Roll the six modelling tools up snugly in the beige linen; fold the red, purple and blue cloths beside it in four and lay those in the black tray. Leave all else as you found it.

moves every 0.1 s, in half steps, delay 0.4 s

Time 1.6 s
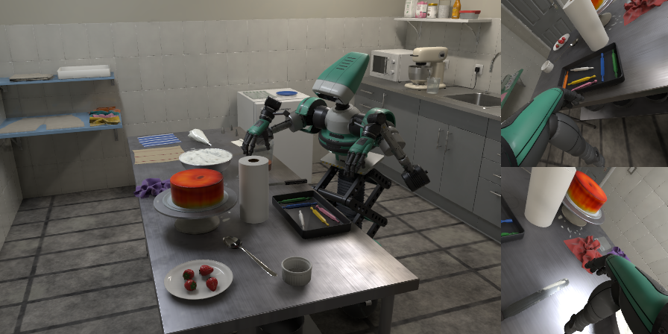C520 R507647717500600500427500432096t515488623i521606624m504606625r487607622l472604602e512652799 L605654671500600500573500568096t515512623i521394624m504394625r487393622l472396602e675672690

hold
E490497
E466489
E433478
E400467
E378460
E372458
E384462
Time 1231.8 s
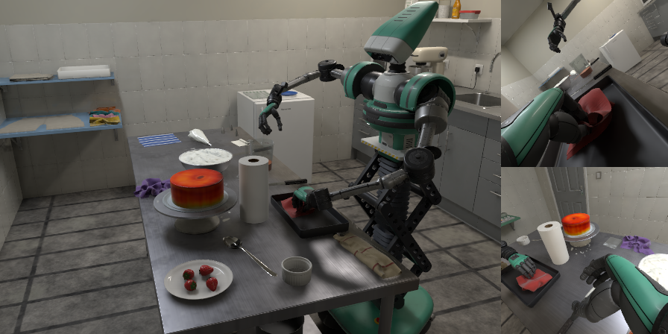C520 R525625727535574443415500448040t515519624i521575625m504575625r488574622l473576610e597573813 L550680637486587548524550417000t512461625i521451625m504448626r488451622l472448610e636621588

Li500494500r500494500l501497499
Lt500504500i500499500m500497500
Lt500505501
hold
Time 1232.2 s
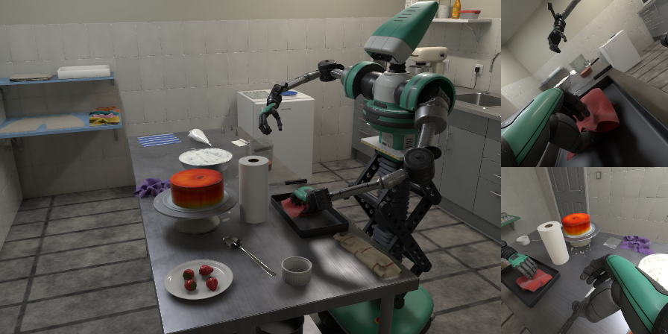C520 R525625727535574443415500448040t515519624i521575625m504575625r488574622l473576610e597573813 L550680637486587548524550417031t515475624i521428625m504430625r488431621l472427610e636621588

Lt500505501
Lt500506501
L500502500
L501502503
L501502503t500506501
L501502503
Lt500506501
hold
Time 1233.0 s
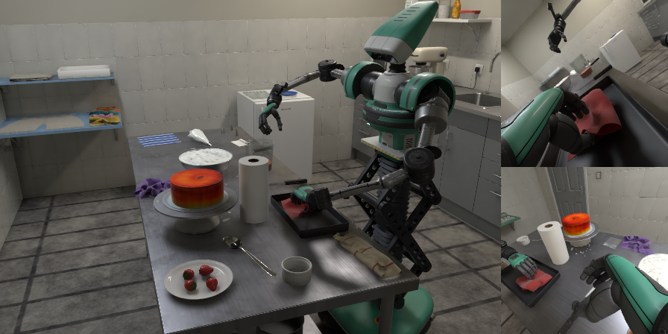C520 R525625727535574443415500448040t515519624i521575625m504575625r488574622l473576610e597573813 L550680637486587548524550417033t515476624i521428625m504429626r487428622l472426609e636621588

L501500498
L501498496
L503496492
L503496491
L504494489t500502500
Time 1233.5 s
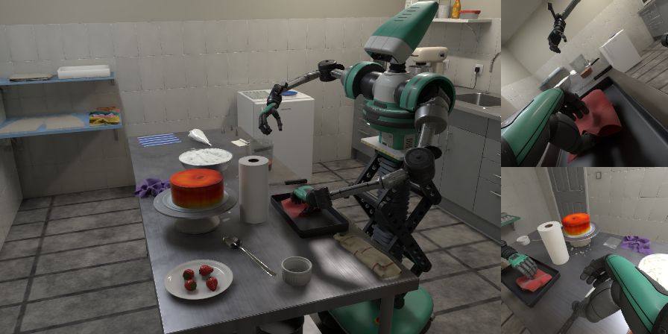C520 R525625727535574443415500448040t515519624i521575625m504575625r488574622l473576610e597573813 L550679637486587548524550417035t515478625i521428625m504429626r487428622l472426609e637621588

L504490489
L505486487t500498500
L506482483t500496499
L507480479
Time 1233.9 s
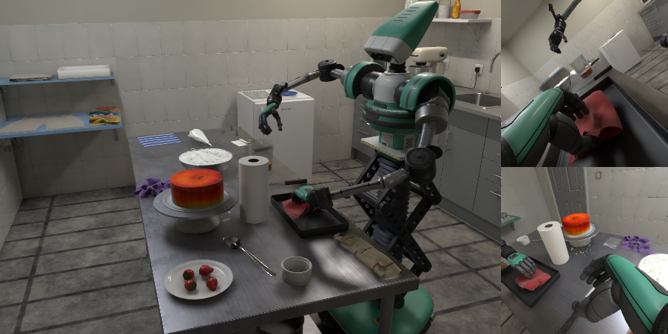C520 R525625727535574443415500448040t515519624i521575625m504575625r488574622l473576610e597573813 L551679635486587548524550417038t515482625i521428625m504429626r487428622l472426609e637620587

L510478478
L510474478500498500500t500499500
L510468478498496499500
L510460478494494498500
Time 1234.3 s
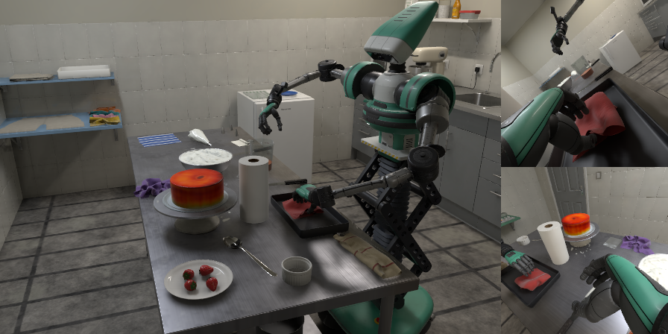C520 R525625727535574443415500448040t515519624i521575625m504575625r488574622l473576610e597573813 L552675632486587548524550417035t515479624i521428625m504429626r487428622l472426609e639619585

L511450481491492497500
L510444482487490494500
L510440482486486493500e528450469
L509438480484484492500
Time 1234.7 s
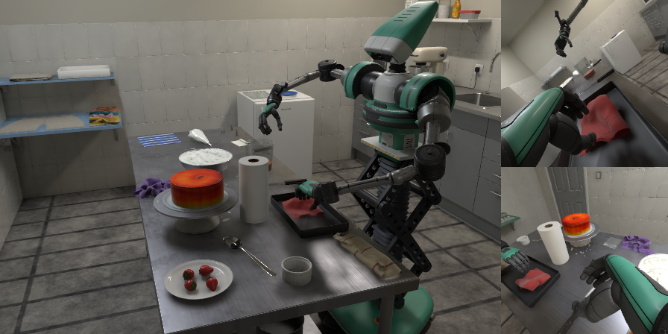C520 R525625727535574443415500448040t515519624i521575625m504575625r488574622l473576610e597573813 L554669627485588546527548416034t515478624i521428625m504429626r487428622l472426609e644615581

L510436478484484492500
L510442482486486493500
L510450484487488495500
L506462487491492497500
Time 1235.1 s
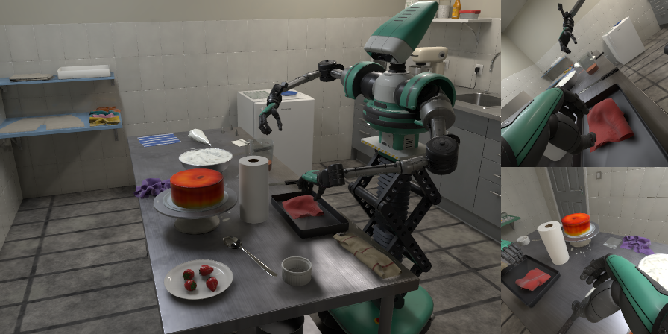C520 R525625727535574443415500448040t515519624i521575625m504575625r488574622l473576610e597573813 L556657623486593535537537415034t515478624i521428625m504429626r487428622l472426609e650605575

L505472491494494498500
L504484495496496499500
hold
L500498500
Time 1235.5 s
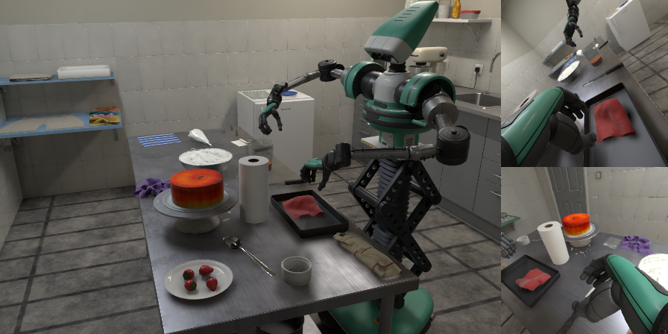C520 R525625727535574443415500448040t515519624i521575625m504575625r488574622l473576610e597573813 L558646619487596524546528415034t515478624i521428625m504429626r487428622l472426609e654598572

hold
hold
L499498497500496500500t500505500i500496500m500495500r500495500l500495500
L500494494501492503500
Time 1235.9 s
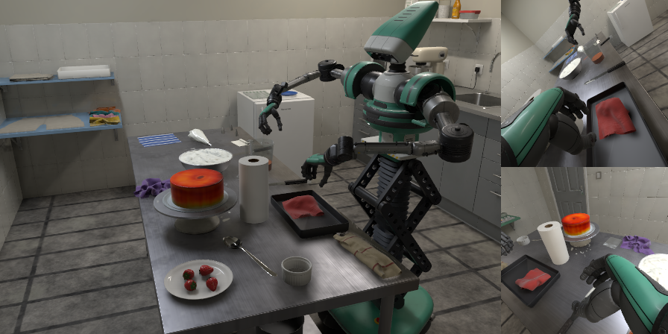C520 R525625727535574443415500448040t515519624i521575625m504575625r488574622l473576610e597573813 L559644618487597522547526416034t515478624i521428625m504429626r487428622l472426609e655597571

L497492490502484505500
L496488488502478507500
L495484483501472509500i500499500
L494482481503468510500
L492484480503464510500
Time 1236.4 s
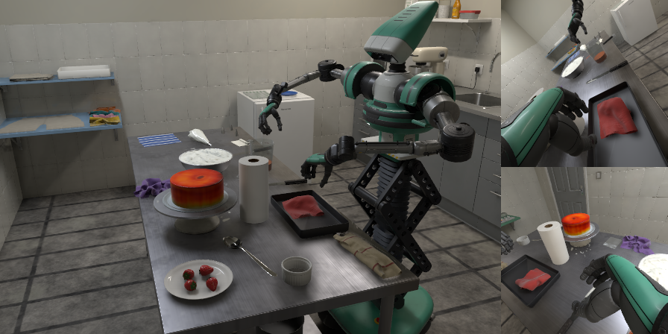C520 R525625727535574443415500448040t515519624i521575625m504575625r488574622l473576610e597573813 L558643617484596522552528419043t515482624i521424625m504424626r487423622l472422609e657596571

L490484482502464511500
L491482484502464511500
L491482482502466511500
L491482482502466511500
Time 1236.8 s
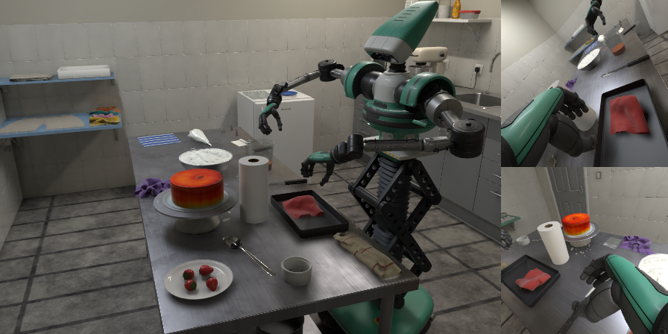C520 R525625727535574443415500448040t515519624i521575625m504575625r488574622l473576610e597573813 L556640613473594519567532433044t515483624i521424625m504424626r487423622l472421609e665592570

L490482480503464510500
L489482482505466510500
L491482484504466512500
L491484484502466511500
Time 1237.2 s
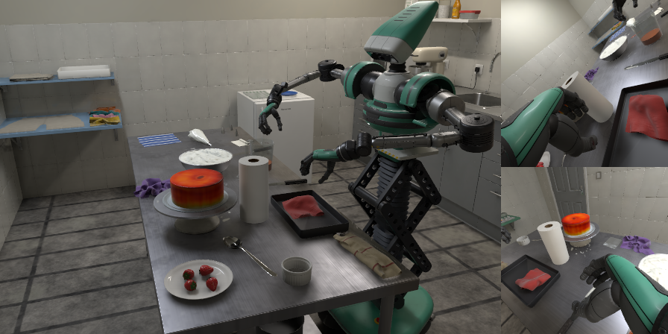C520 R525625727535574443415500448040t515519624i521575625m504575625r488574622l473576610e597573813 L553636609460591511580540455044t515483624i521424625m504424626r487423622l472421609e670588569

L491484482503466510500
L490482482503464510500
L487482483502464511500
L487480483502464511500
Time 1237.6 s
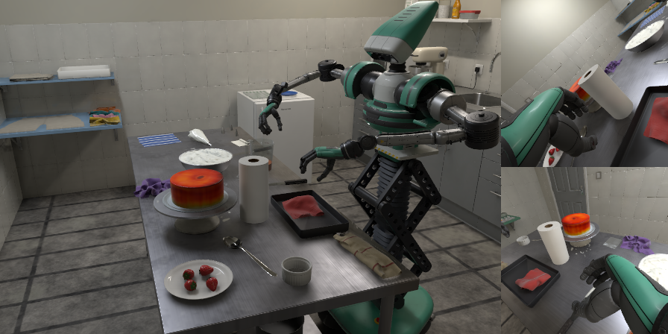C520 R525625727535574443415500448040t515519624i521575625m504575625r488574622l473576610e597573813 L551632605452588503585547477044t515483624i521424625m504424626r487423622l472421609e673587570

L488482479502464511500
L488482481502464511500
L488482481502464511500
L487480483502464511500
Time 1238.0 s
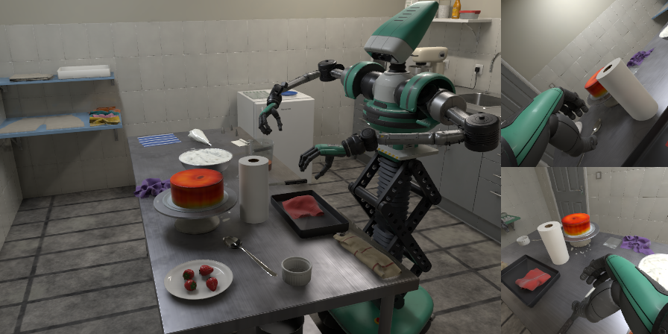C520 R525625727535574443415500448040t515519624i521575625m504575625r488574622l473576610e597573813 L549629601447585493585553497044t515483624i521424625m504424626r487423622l472421609e673589570

L487482483502464511500
L489484483501468509500
L490488486502472507500
L493490489501480504500
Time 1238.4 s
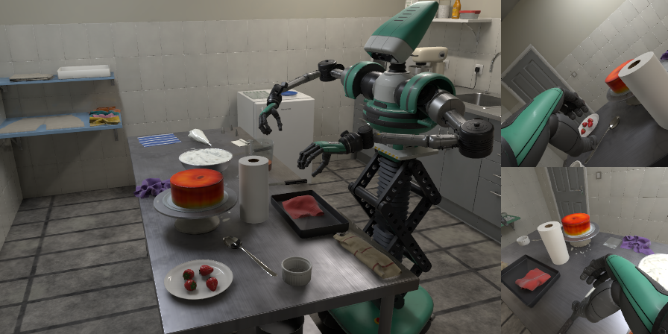C520 R525625727535574443415500448040t515519624i521575625m504575625r488574622l473576610e597573813 L546625597444580481578560520044t515483624i521424625m504424626r487423622l472421609e668595571

L496494494501488504500
L499496497499494502500
hold
hold
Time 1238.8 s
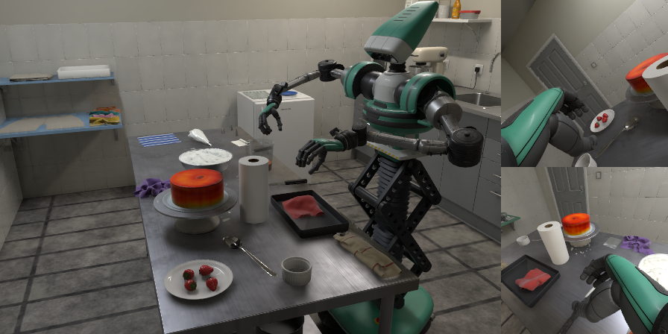C520 R525625727535574443415500448040t515519624i521575625m504575625r488574622l473576610e597573813 L544622593444578471569563535044t515483624i521424625m504424626r487423622l472421609e663602572

hold
B500498500
B500493500
R499500502 B500484500
B501475500
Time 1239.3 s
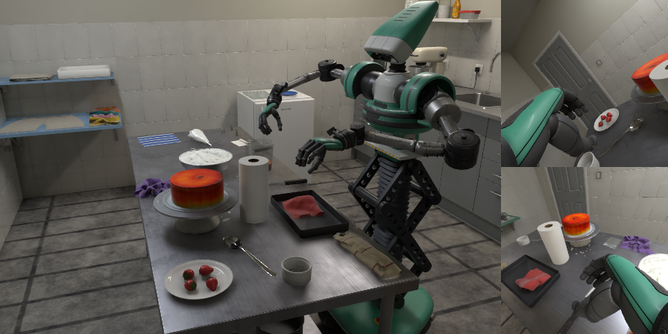C520 R525625727535574443415500448040t515519624i521575625m504575625r488574622l473576610e597573813 L544622593444577469567564537044t515483624i521424625m504424626r487423622l472421609e662603573

B501467500
B501460500
B501453500
B501449499
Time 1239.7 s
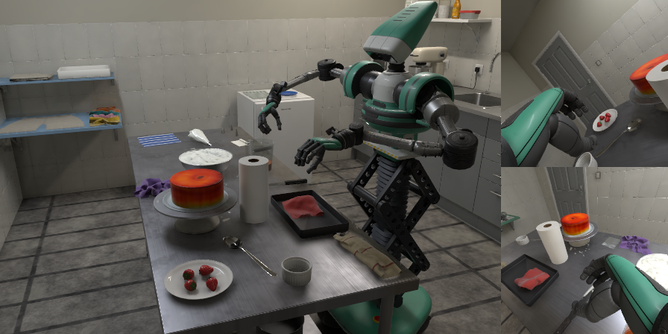C520 R524625731534575443415500448040t515519624i521575625m504575625r488574622l473576610e595573819 L542622597444577469567564537044t515483624i521424625m504424626r487423622l472421609e660603578

B501446499
B501444500
B501443500
B501444500
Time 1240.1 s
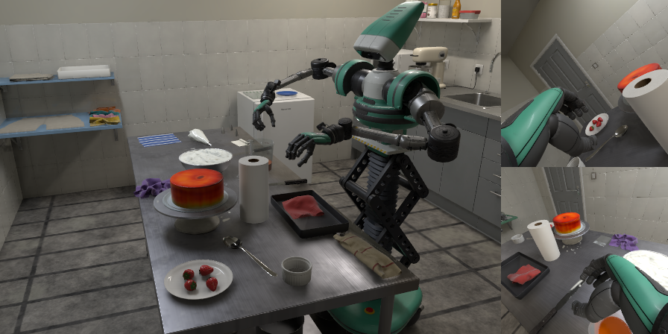C520 R517625750534575443415500448040t515519624i521575625m504575625r488574622l473576610e589573837 L535622616444577469568564537044t515483624i521424625m504424626r487423622l472421609e653603596

B501446499
B501451500
B501457500
L502500494 B501463500
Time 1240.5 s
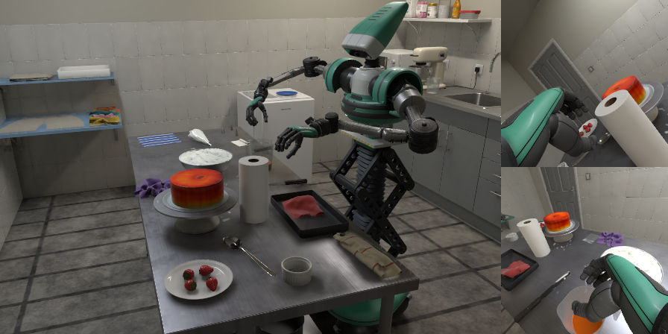C520 R509625772534574443414500448040t515519624i521575625m504575625r488574622l473576610e581573859 L527622638444577469568564537044t515483624i521424625m504424626r487423622l472421609e645603618

B500471499
B500480500
B500489500
B501494496
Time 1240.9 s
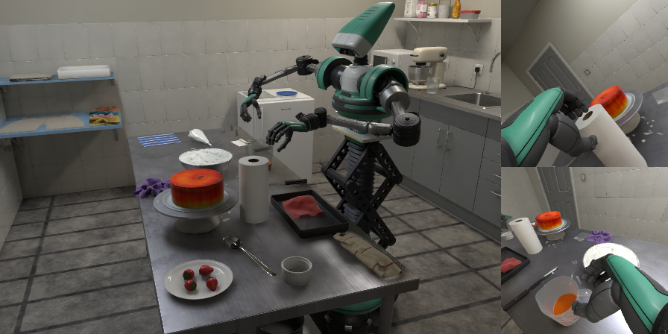C520 R502626790534574443414500448040t515519624i521575625m504575625r488574622l473576610e574573876 L520622656444577469568564537044t515483624i521424625m504424626r487423622l472421609e638603635

B503492484
B505483468
B507474453
B509468441
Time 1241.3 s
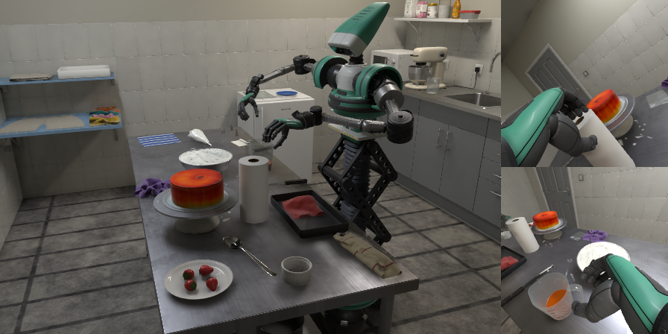C520 R500625796534574442414500449040t515519624i521575625m504575625r488574622l473576610e573573882 L518621662444577469568564536044t515483624i521424625m504424626r487423622l472421609e636603641

B510464433
B510462430
B509463432
B508468440
